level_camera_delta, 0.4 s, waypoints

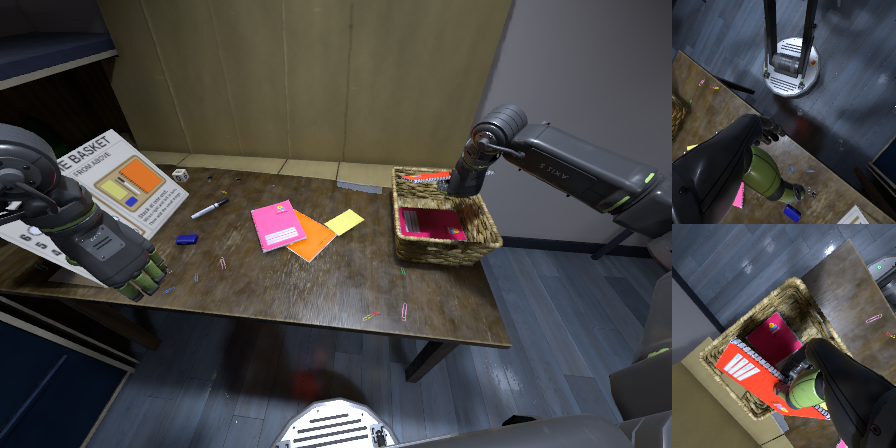R 312 370 529, -3 50 87, 19 85 -48, 1, tips 16 37 124, 19 54 126, 4 53 125, -13 53 121, -27 51 108. L -374 354 217, -54 81 24, -73 -59 34, 80, tips 15 1 124, 21 -94 125, 4 -94 126, -12 -95 121, -28 -96 107. Base. Head -8 46. Camera 1355, 0 72 69, 100 0 0

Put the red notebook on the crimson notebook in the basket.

R500580490499518511499t497527487i500480491m500494497r501498499 L501500500501500500499t500500500i500500500m500500500r500500501l500500501 B500500500 E501500
